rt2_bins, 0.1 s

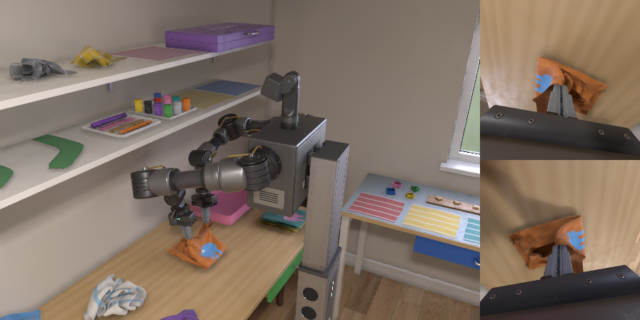R 430 -40 137, -18 15 -97, -98 0 19, 2. L 430 111 136, -18 -14 -97, 98 -1 -18, 2. Base. Camera -464 1447 1152, 41 -83 -38, -89 -45 2

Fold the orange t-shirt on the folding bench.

0 133 127 122 128 135 128 252 133 128 122 128 134 128 251 128 128 128
